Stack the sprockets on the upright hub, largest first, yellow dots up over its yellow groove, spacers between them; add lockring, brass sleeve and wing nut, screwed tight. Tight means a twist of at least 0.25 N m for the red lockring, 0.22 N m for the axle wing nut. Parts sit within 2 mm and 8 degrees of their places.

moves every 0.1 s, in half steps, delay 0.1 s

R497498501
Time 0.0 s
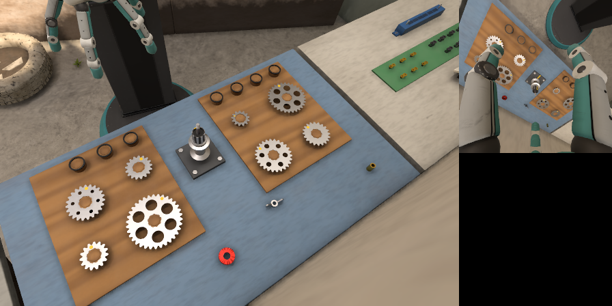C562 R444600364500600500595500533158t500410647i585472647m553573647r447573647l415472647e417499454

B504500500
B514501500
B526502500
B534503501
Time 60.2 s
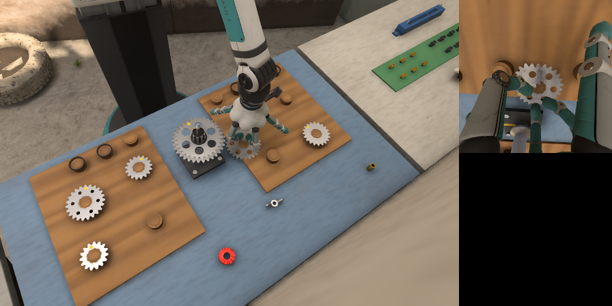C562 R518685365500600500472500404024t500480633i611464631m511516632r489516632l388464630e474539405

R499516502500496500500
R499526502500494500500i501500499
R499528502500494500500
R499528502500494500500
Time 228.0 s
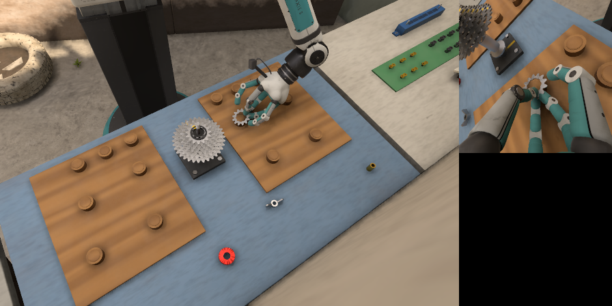C562 R520686385436570468562572531003t500495644i543486646m507510648r493510647l457486646e500563427

R494490500
R494490500
R494490500
R496488501
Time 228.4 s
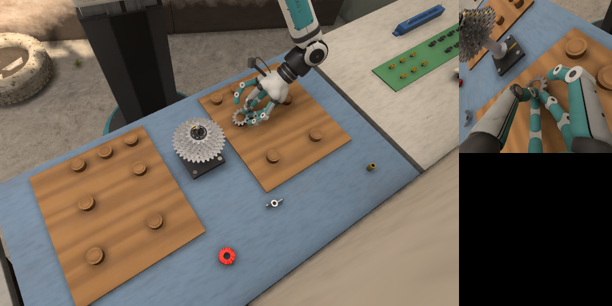C562 R519685384436570468562572531003t500495644i543486646m507509648r493509647l457486646e499562427

R497488501
R497490501
R497490501
hold
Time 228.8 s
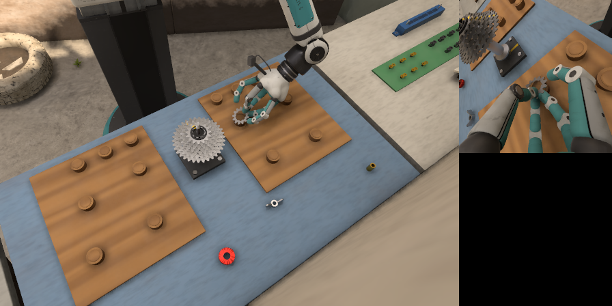C562 R519683384436570468562572531003t500494644i543486646m507509648r493508647l457486646e498560427

hold
hold
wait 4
R494486500499500504500
R492474497497500508500
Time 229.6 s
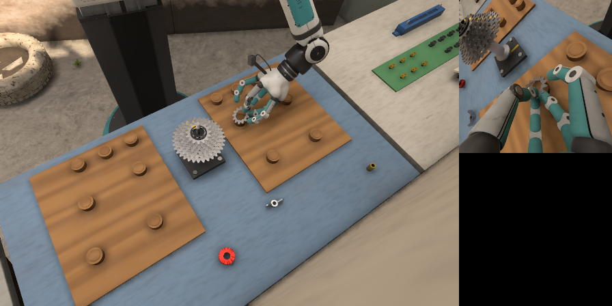C562 R519682384436569468562572531003t500494644i543486646m507509648r493508647l457486646e498560427

R492470497495500507500
R492472499492504506500
R494482500474524495500
R496494501454544480500
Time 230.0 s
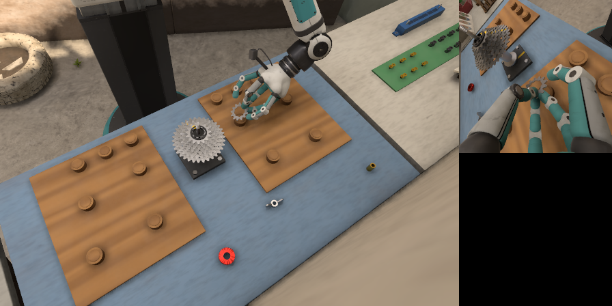C562 R518676384432565466560576525003t500494644i543486646m507509648r493508647l457486646e498558428

R497500501444552474500
R497498501440554470500
R497498501440554470500
R498496499442554471500
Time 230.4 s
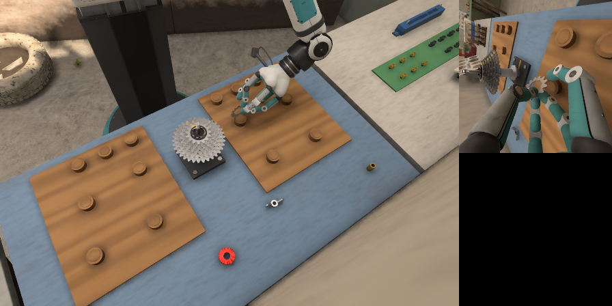C562 R518676384432564465573561470003t500494644i543486646m507509648r493508647l457486646e498558428

R497498501442554471500
R497498501442556471500
R497498501442556471500
R497498501442554471500
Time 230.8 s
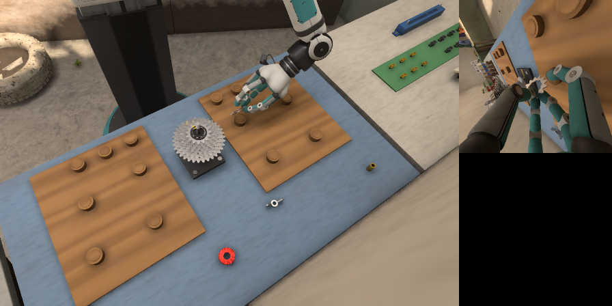C562 R518676383431564466560523423003t500494644i543486646m507509648r493508647l457486646e498558428

R497498501440554470500
R497496501440554470500
R497496501442554471500
R497498501442554471500
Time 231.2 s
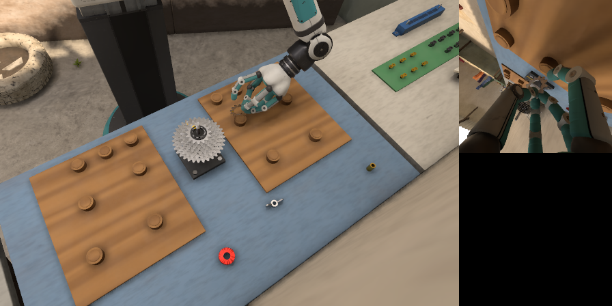C562 R518676383432564466524476406003t500494644i543486646m507509648r493508647l457486646e498558428

R497498501442554471500
R497498501440554470500
R497498501440556470500
R497498501442556471500
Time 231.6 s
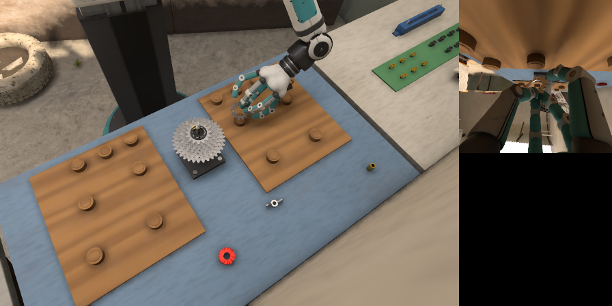C562 R518676383432564465479437425003t500494644i543486646m507509648r493508647l457486646e498558428

R497498501442554471500
R497498501446550472500
R497504501466532484500
R497510501487512493500
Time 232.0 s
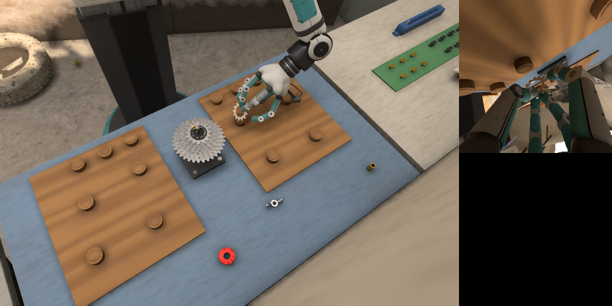C562 R518676383432565466444424468003t500494644i543486646m507509648r493508647l457486646e498558428

R497512501
R497510501
R497512501
R497512501
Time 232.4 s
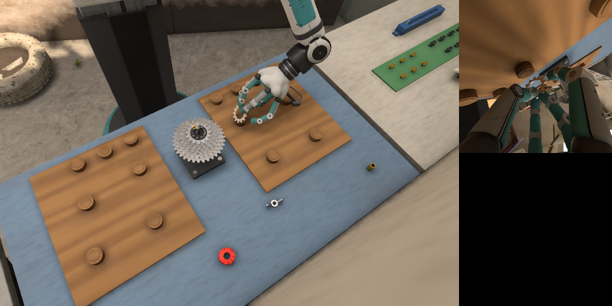C562 R518679383432564466443424471003t500494644i543486646m507509648r493508647l457486646e499560427

hold
R497500501498500499500
hold
hold
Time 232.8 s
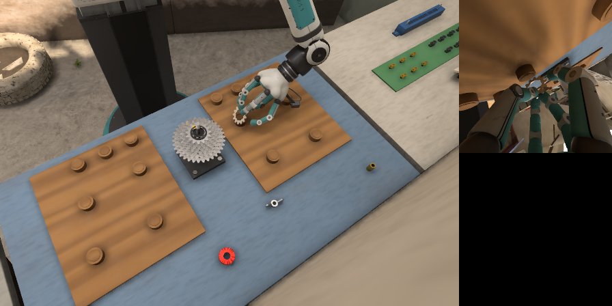C562 R518681383432564466442423471003t500494644i543486646m507509648r493508647l457486646e499562427

hold
R497498501
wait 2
R496502501
R494506500
R496508501
R497506501
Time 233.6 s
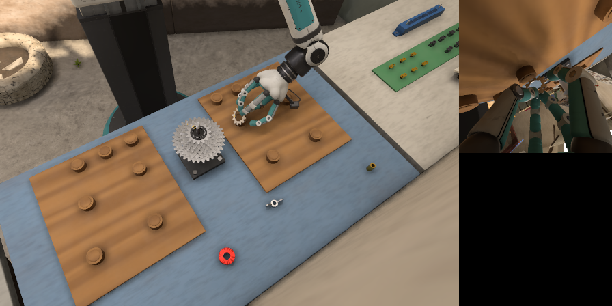C562 R517682383432564465442423471003t500494644i543486646m507509648r493508647l457486646e499562427

R499504502
R501504503
R502502505
R502502505
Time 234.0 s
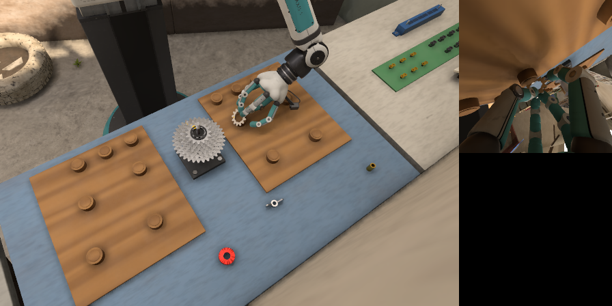C562 R518684384432564466443423471003t500494644i543486646m507509648r493508647l457486646e500564427

R501502503
R501502503
R501502503
R501504503
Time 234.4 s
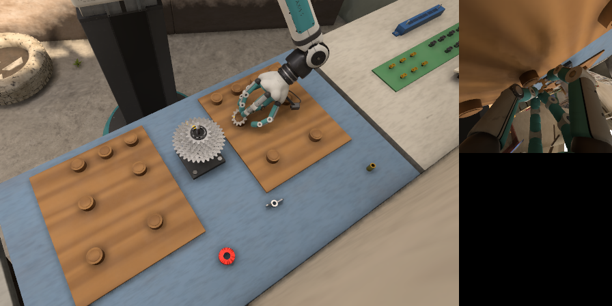C562 R519684384432564465443423471003t500494645i543486646m507509648r493508647l457486646e500565428

R501504503
R501502503
R501502503
R501504503
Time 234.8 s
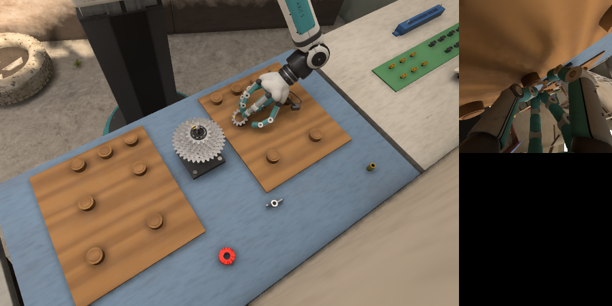C562 R519685384432564465443423471003t500494645i543486646m507509648r493508646l457486646e500566428

R501504503
R499502502
R499500502
hold
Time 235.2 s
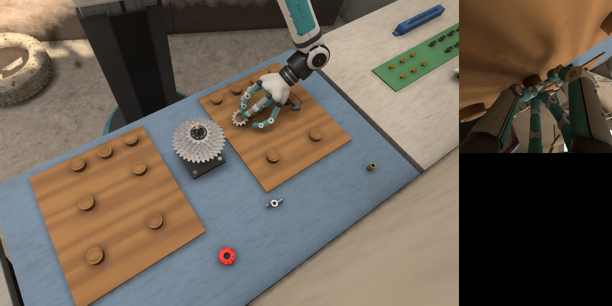C562 R520687385432564465443423471003t500493645i543486646m507509648r493508646l457486646e501568428

hold
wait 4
Rt500504498m497499497r501500500
R499500502t500506498m496498496
R501500504t500508498m495497496r502499501
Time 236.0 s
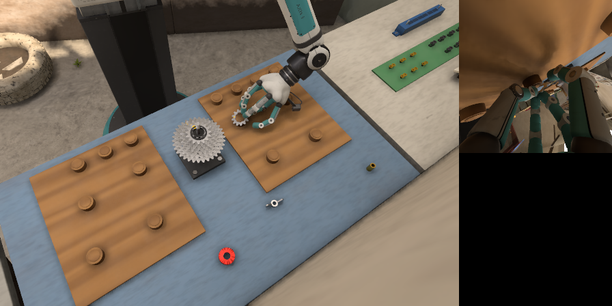C562 R520687385432564465443423471003t500493645i543486646m507509648r493509647l457486646e501568428

R501500504t500508498m494495496
Rm494493496r501498499
Rt500506496m494491496
hold
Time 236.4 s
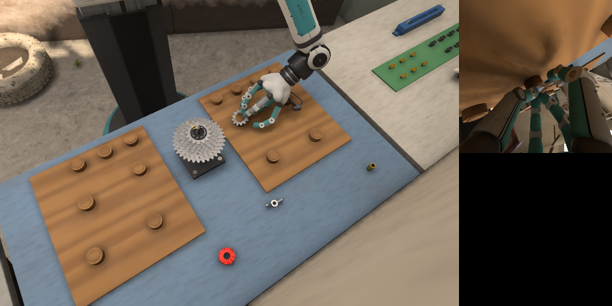C562 R521687385432564465443423471003t500496646i543486646m506510647r493511649l457486646e501568428

hold
Rt500500496m504506500r495506500
Rt500501494
Rt500502493m504507500r495506500
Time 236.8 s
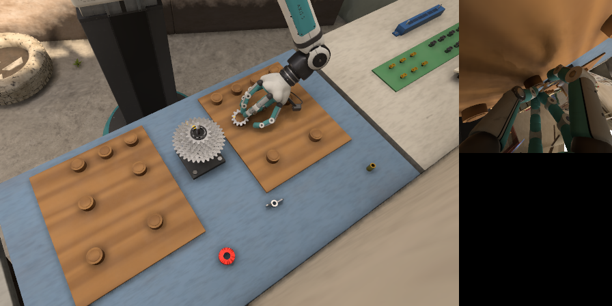C562 R521687385432564465443423471004t500495646i543486646m506510647r492511648l457486646e501568428

Rt500501497m504507500r496506500
Rt500501502m505506500r496507500
Rt500500504m505506500r497505499
Rt500500504
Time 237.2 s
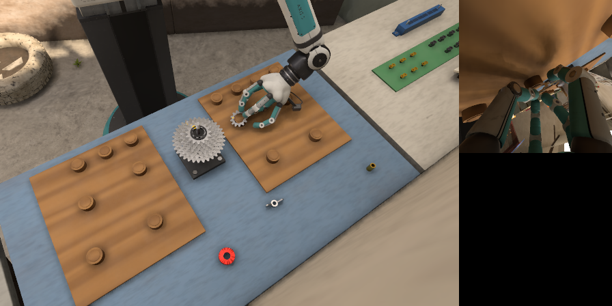C562 R521687385432564465442423471016t500496641i543486646m510518647r486519648l457486646e501568428

Rm503502500
hold
Rt500500499
Rt500501499
Rt500501499
hold
R501496503
